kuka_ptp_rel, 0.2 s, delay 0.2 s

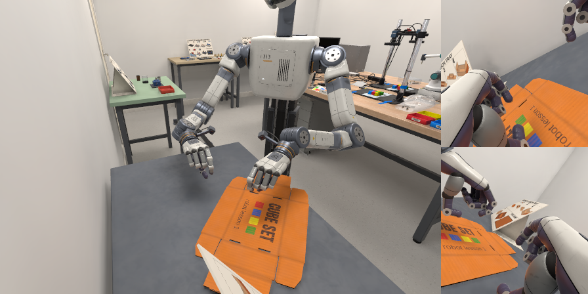R joints 38 16 -29 72 87 -37 -55, 701 -27 932, 40 55 -74, 47 57 68, 43, tips 15 7 118, 15 86 119, 6 44 74, -10 40 66, -22 39 60. L joints 33 23 -33 91 12 -44 28, 706 135 920, 48 -14 -86, -85 18 -50, 22, tips 16 -21 107, 17 -72 108, 6 -44 75, -10 -40 66, -22 -39 60. Torso joints 712. Camera 1233 313 1367, -77 -43 -47, -48 88 -1

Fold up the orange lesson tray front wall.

R: PTP_REL {A1 0.40, A2 -0.38, A3 -0.03, A4 -0.91, A5 0.19, A6 -0.25, A7 -0.71}
R: GRIP(42.7)
L: PTP_REL {A1 0.16, A2 0.03, A3 -0.04, A4 -0.52, A5 0.32, A6 0.36, A7 -0.11}
L: GRIP(21.9)
